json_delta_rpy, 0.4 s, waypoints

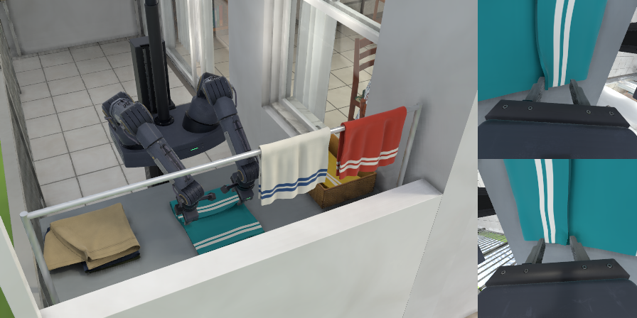R 472 -100 838, -47 0 -88, 88 0 -47, 50. L 459 130 839, -46 0 -89, -89 0 46, 50. Base. Camera 1794 -497 2143, -72 34 -60, 43 90 0

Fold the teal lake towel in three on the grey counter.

{"right": {"position": {"x": 0.4, "y": 2.5, "z": 11.2}, "rotation": {"roll": 0.2, "pitch": -7.7, "yaw": -0.1}, "grip": 0.49}, "left": {"position": {"x": 1.7, "y": -3.0, "z": 11.4}, "rotation": {"roll": 0.2, "pitch": -7.8, "yaw": 0.0}, "grip": 0.48}, "base": {"forward": -0.1, "left": -0.1, "turn_left": 0.0}}
